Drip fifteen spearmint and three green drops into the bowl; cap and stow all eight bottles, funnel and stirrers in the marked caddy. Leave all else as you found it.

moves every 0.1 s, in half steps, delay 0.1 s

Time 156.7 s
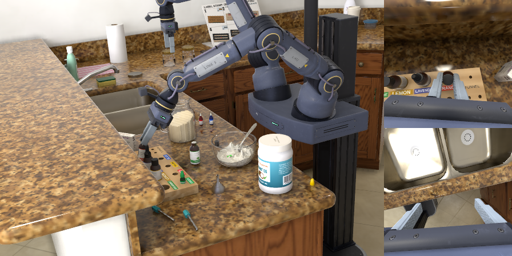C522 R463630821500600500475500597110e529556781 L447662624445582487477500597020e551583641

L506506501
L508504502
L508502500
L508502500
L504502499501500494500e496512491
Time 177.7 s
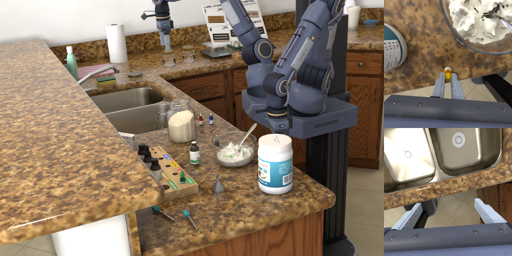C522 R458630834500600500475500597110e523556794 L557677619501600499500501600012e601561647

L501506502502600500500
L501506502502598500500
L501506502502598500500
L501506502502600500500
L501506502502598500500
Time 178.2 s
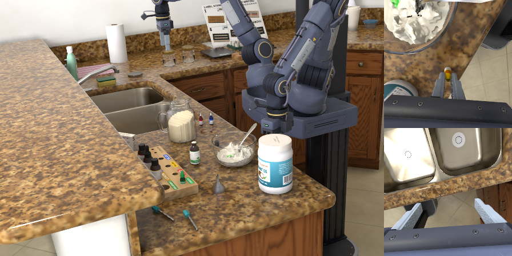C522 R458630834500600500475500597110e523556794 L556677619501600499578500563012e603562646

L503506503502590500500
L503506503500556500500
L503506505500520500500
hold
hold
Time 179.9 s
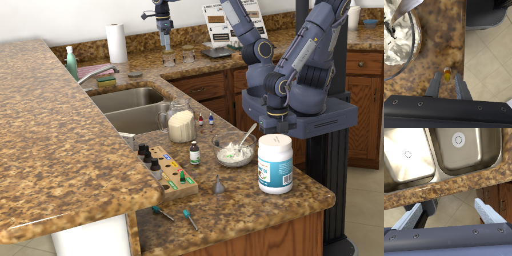C522 R458630834500600500475500597110e523556794 L557677620501600500592500538029e604562646

L500500500500386498500
L500500500500386500500
L501500502500386500500
L503500503500384500500
L501498502500388498500
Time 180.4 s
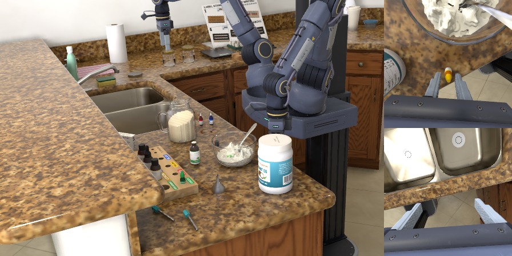C522 R458630834500600500475500597110e523556794 L556677620501600501513499599029e601561647

L501498502500386498500
L502500500500384500500
L502500500500388500500
L502498500500388500500e493498502
L500498500500384498500
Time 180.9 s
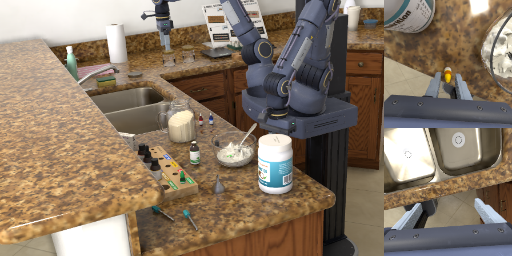C522 R458630834500600500475500597110e523556794 L556677620500600502422499563029e598560650

L502500500500388498500
L501500502499384498500
L501500502498386500500
L501500502498386500500
L502500500500386500500
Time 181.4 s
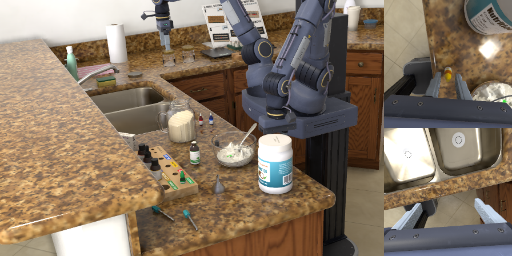C522 R458630834500600500475500597110e523556794 L556677620500600501406500465029e595558651

L502500500500388500500
L500500500500386498500
L500498500500394498500
L500498500500432500500e495500505
hold
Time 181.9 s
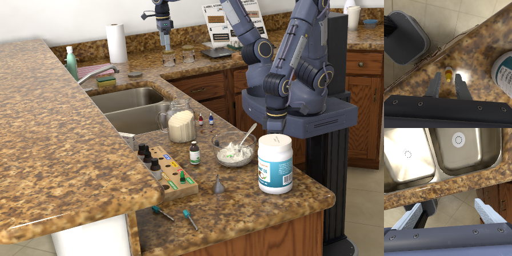C522 R458630834500600500475500597110e523556794 L556677620500600501480501402029e590558654

L504500501500496500500
hold
hold
L502498500500500500471
hold
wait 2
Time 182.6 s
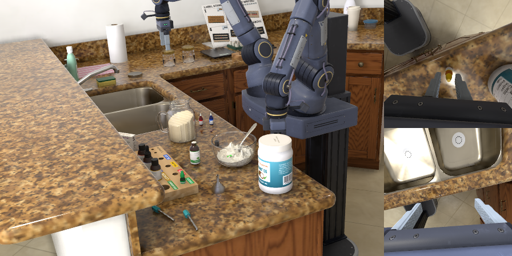C522 R458630834500600500475500597110e523556794 L556677620500600501492501400028e591558654

hold
hold
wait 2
L502502500500522500500
L502506500500560502500
L502508500500588502500
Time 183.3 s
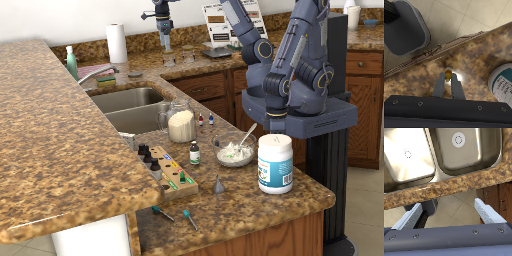C522 R458630834500600500475500597110e523556794 L556677620500600501486501401012e591558654

L500508500500600502500
L500508500500600502500
L500508500500600502500
L502508500500600502500
L502506500500602502500
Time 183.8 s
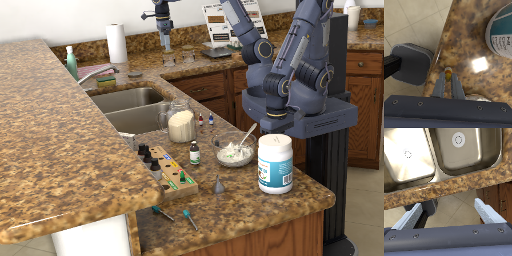C522 R458630835500600500475500597110e523556794 L556678620500600501417501444012e594559652

L500506500501598502500
L500508500502600500500
L500508500500602502500
L500508502500604502500
L501508502500602502500
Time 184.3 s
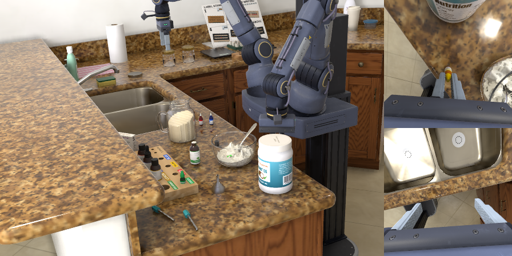C522 R458630835500600500475500597110e523556794 L556678620501600501405500530012e596560650

L502508500502602500500
L504508501502600500500
L504508501500600500500
L503508503500602502500
L503508503502600500500
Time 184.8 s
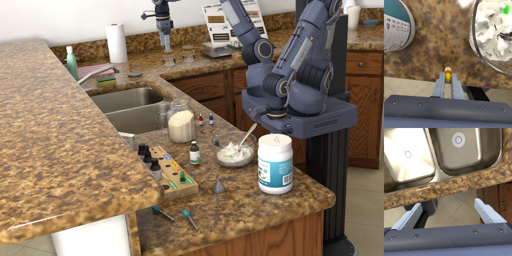C522 R458630835500600500475500597110e523556794 L556678620500600501465499594012e599560648

L504508501502600500500
L504510501500602500500
L504508501500600502500
L503508503500602502500
L504508501500602500500
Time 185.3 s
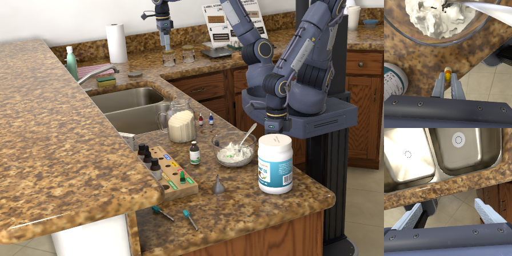C522 R458630835500600500475500597110e523556794 L556678620500600500551500586012e602562646

L502510500500600500500
L502510500502602500500
L504508501502586500500
L504508501500548500500
hold
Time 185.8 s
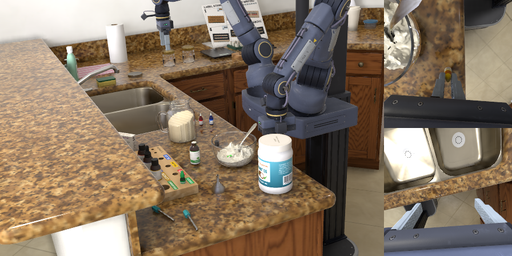C522 R458630835500600500475500597110e523556794 L556678620500600501599500517012e604563644

hold
L502460499502490500500
L499412496502478500500
L492382490500466500500
L487384486500458500500
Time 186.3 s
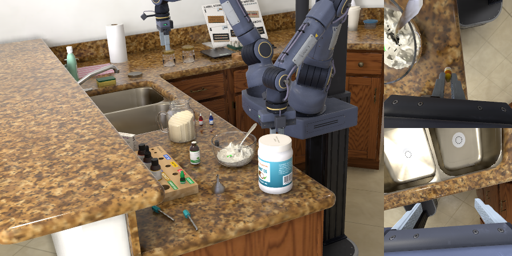C522 R457630834500600500475500597110e523557794 L556669619500600501599500517012e607560650

L474390471500452500500
L462402455500450500500
L445432439502452500500
L430462425502452500500
L415486421500452500500
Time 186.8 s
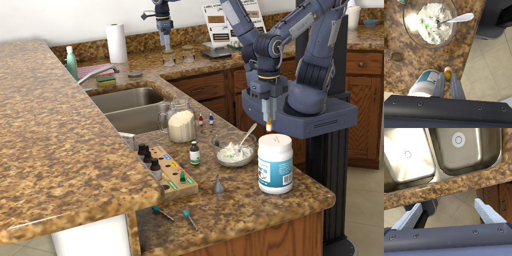C522 R458630835500600500475500597110e523557794 L547643610500600501583500555012e606557653

L404498432498452500500
L392500460498452500500
L387500492500452500500
L384500520498452500500
L383502539498452501500
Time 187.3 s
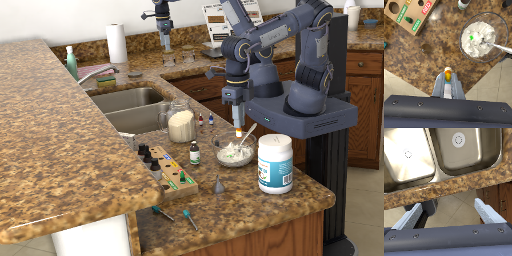C522 R458630834500600500475500597110e523556795 L521642596500600501552499585012e586570638

L386498543500452502500
L388496544500452500500
L386500543500450500500
L390508542500452502500
L399528539500452502500
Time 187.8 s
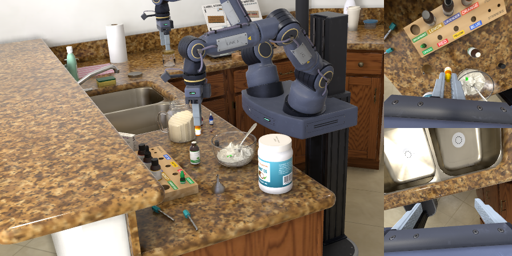C522 R458630834500600500475500597110e523556795 L490642607500600501510499599012e561580640

L411550535500452500500
L433574527500454500500
L456588520500458502500
L474586512500470502500
L486570507500482502500
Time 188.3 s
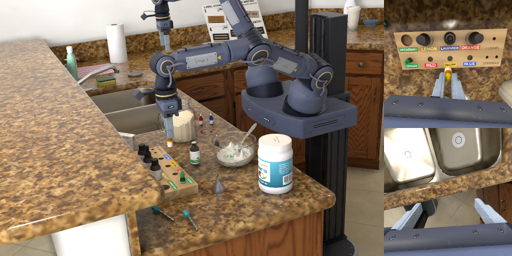C522 R457630835500600500475500597110e524556795 L469657615500600501469499595012e542596646

L495544503e492524492
hold
L504500499500500500500
hold
L502498500
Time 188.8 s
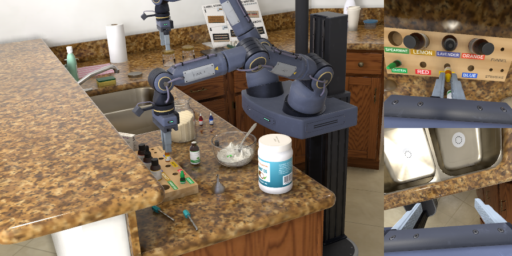C522 R458630835500600500475500597110e524556795 L467667616499600501461499592012e540600645

hold
hold
L506504500493500513500
L508508500487500528500
L512508501485500535500
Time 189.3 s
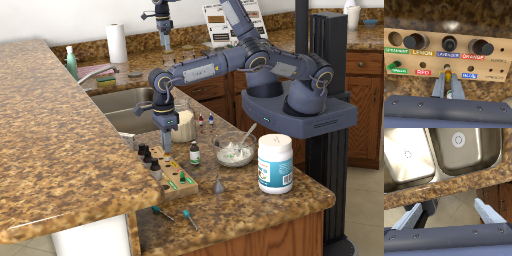C522 R457630835500600500475500597110e524556795 L467667616497600499461500592012e542598644

L510508502488500532500
L505504503493500519500
hold
hold
hold
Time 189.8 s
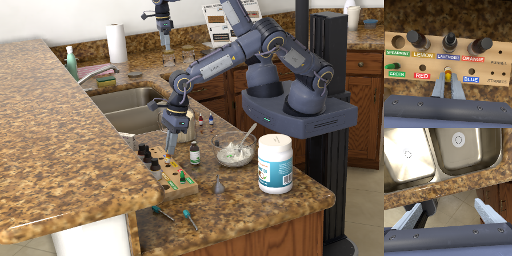C522 R458630835500600500475500597110e523556795 L468669616476597490461500592012e554585642

hold
L502504499
L500508498
L500510498
L500508500
L504506501
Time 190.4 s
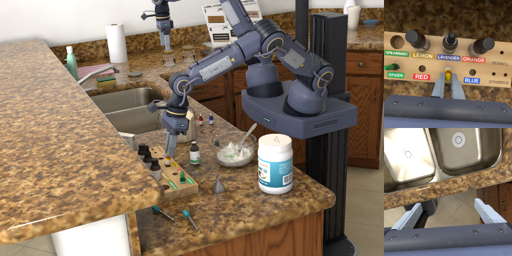C522 R458630834500600500475500597110e523556795 L468670616476597490461500592012e553586642

L506504501
L508504502
L507506504
L503504503503500497500
L500502500504500491500
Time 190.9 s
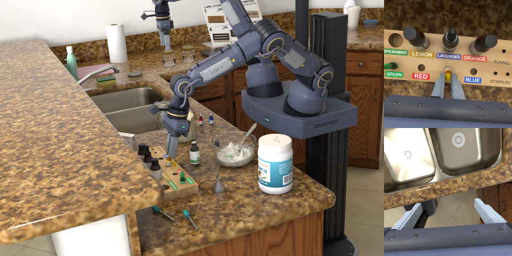C522 R458630834500600500475500597110e523556795 L469672616476597490461500592012e553586642

L498502500506500485500
L498500501506500483500
L496500501508500484500
L496502499508500484500
L494502499508500485500
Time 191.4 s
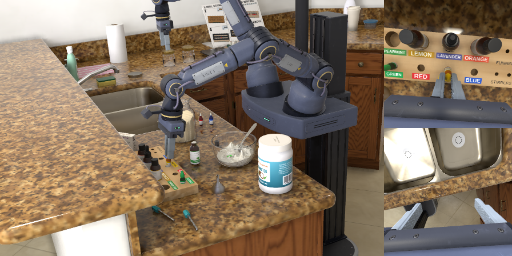C522 R457630834500600500475500597110e523556795 L468673616488599495461500592012e547593642

L496504499505500487500
L498506500505500489500
L500506500
L500506500
L502502500500500500500
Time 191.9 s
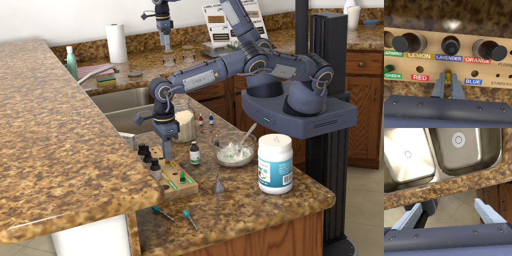C522 R457630834500600500475500597110e524556795 L467674615500600500461500592012e539603644

hold
hold
L502500500500500500518
hold
hold
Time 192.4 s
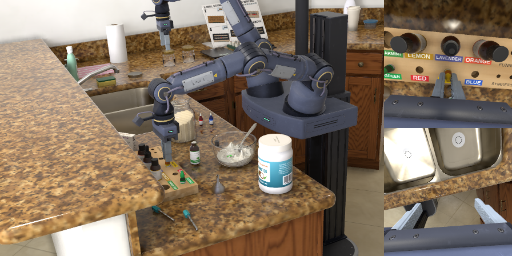C522 R458630835500600500475500597110e523556795 L467675615500600500461500592012e539604645

hold
hold
L502498500
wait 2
L518456517500490502515
L534416537500476500500
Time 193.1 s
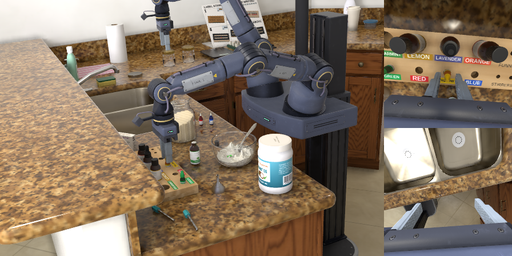C522 R457630835500600500475500597110e523556795 L466674616500600500460500592030e539604645

L551408560500460500500
L563438578502448500500
L569462586502442500500e567410521
L574480591502440499500
L577496594502440499500
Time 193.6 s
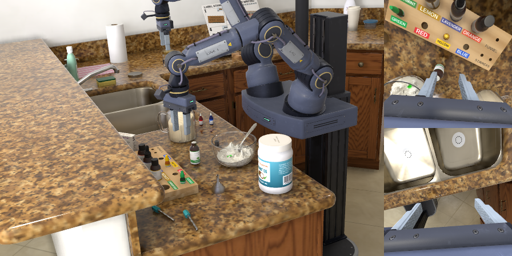C522 R458630835500600500475500597110e523556795 L481657634499600500426499568045e554578649

L578508592500440498500
L576526589500440498500
L572542582502440500500
L566556574502442500500
L557564562502448499500
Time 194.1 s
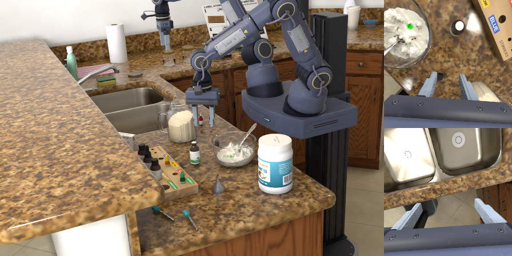C522 R458630835500600500475500597110e523556795 L500664657499600500402499519045e566564658

L540566545502462499500
L528560530500476500500
L513534514500490500500
hold
hold
